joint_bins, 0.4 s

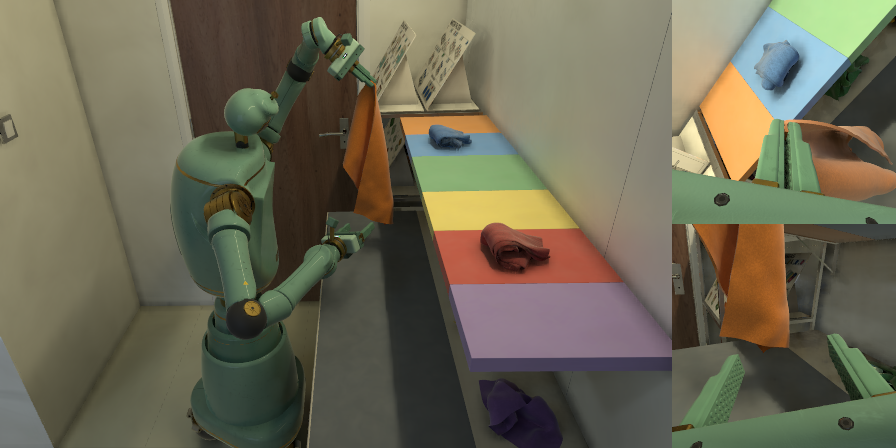R joints 35 66 -51 137 143 4 -104, 426 -99 1036, 52 85 2, 81 -50 30, 76. L joints 155 25 -86 87 136 -115 37, 471 95 1421, 75 -7 -66, -62 -43 -66, 3. Torso joints 288. Base. Camera 396 -1387 1767, -3 87 -49, 100 1 -3

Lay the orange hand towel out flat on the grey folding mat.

128 120 116 133 117 143 153 167 133 116 122 112 140 115 155 8 127 128 128 128
